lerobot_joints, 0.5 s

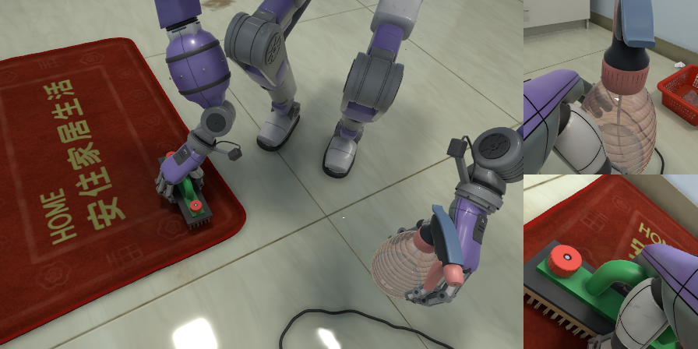R joints 51 23 -79 56 -31 -54 136, 339 -208 28, -1 0 -100, 82 -57 -1, 46, tips 16 10 124, 21 71 125, 4 71 124, -13 71 121. L joints 64 68 -92 103 122 43 1, 415 269 243, 29 -53 -80, -87 -49 1, 81, tips 15 -1 124, 21 -96 125, 4 -97 125, -12 -91 122. Torso joints 4. Base. Camera 761 122 775, -59 -20 -78, -42 90 9
{"right_j1.pos": 51.4, "right_j2.pos": 23.2, "right_j3.pos": -79.1, "right_j4.pos": 56.1, "right_j5.pos": -31.1, "right_j6.pos": -54.3, "right_j7.pos": 136.2, "right_grip.pos": 48, "right_thumb_x.pos": 16.0, "right_thumb_y.pos": 10.3, "right_thumb_z.pos": 124.1, "right_index_x.pos": 21.4, "right_index_y.pos": 71.2, "right_index_z.pos": 124.8, "right_middle_x.pos": 4.3, "right_middle_y.pos": 71.1, "right_middle_z.pos": 124.0, "right_ring_x.pos": -12.7, "right_ring_y.pos": 71.5, "right_ring_z.pos": 120.9, "left_j1.pos": 64.0, "left_j2.pos": 68.2, "left_j3.pos": -92.5, "left_j4.pos": 103.0, "left_j5.pos": 122.0, "left_j6.pos": 43.1, "left_j7.pos": 0.9, "left_grip.pos": 84, "left_thumb_x.pos": 15.1, "left_thumb_y.pos": -0.8, "left_thumb_z.pos": 124.2, "left_index_x.pos": 21.1, "left_index_y.pos": -96.1, "left_index_z.pos": 125.3, "left_middle_x.pos": 3.8, "left_middle_y.pos": -96.9, "left_middle_z.pos": 125.1, "left_ring_x.pos": -12.4, "left_ring_y.pos": -90.6, "left_ring_z.pos": 122.0, "t1.pos": 4.3, "forward.pos": 0.0, "left.pos": 0.0, "turn_left.pos": 0.0}

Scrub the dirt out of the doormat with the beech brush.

{"right_j1.pos": 62.6, "right_j2.pos": 22.5, "right_j3.pos": -77.0, "right_j4.pos": 39.0, "right_j5.pos": -24.3, "right_j6.pos": -36.3, "right_j7.pos": 131.1, "right_grip.pos": 32, "right_thumb_x.pos": 17.8, "right_thumb_y.pos": 55.5, "right_thumb_z.pos": 112.0, "right_index_x.pos": 19.7, "right_index_y.pos": 46.3, "right_index_z.pos": 117.2, "right_middle_x.pos": 4.7, "right_middle_y.pos": 58.7, "right_middle_z.pos": 119.6, "right_ring_x.pos": -12.5, "right_ring_y.pos": 66.2, "right_ring_z.pos": 120.0, "left_j1.pos": 64.0, "left_j2.pos": 68.2, "left_j3.pos": -92.5, "left_j4.pos": 102.9, "left_j5.pos": 122.0, "left_j6.pos": 43.1, "left_j7.pos": 0.8, "left_grip.pos": 69, "left_thumb_x.pos": 17.3, "left_thumb_y.pos": -44.9, "left_thumb_z.pos": 117.2, "left_index_x.pos": 20.7, "left_index_y.pos": -65.2, "left_index_z.pos": 125.2, "left_middle_x.pos": 3.3, "left_middle_y.pos": -81.9, "left_middle_z.pos": 124.2, "left_ring_x.pos": -12.1, "left_ring_y.pos": -86.8, "left_ring_z.pos": 122.5, "t1.pos": 5.1, "forward.pos": 0.0, "left.pos": 0.0, "turn_left.pos": 0.0}
